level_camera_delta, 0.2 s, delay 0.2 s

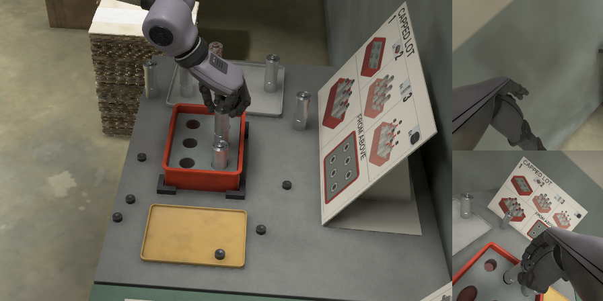R 21 792 961, 0 100 0, 100 1 -6, 25, tips 15 26 124, 22 65 125, 5 67 125, -12 42 56, -28 39 51. L 375 716 1750, 0 100 0, -97 0 24, 96, tips 15 12 123, 26 -105 124, 5 -106 125, -16 -106 122, -40 -102 103. Base. Camera 1751, 2 69 73, 100 -4 0

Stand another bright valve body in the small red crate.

R501508501500500500485t503526491i499486496m500487495r500500500l500500500 L500500500 B500500500
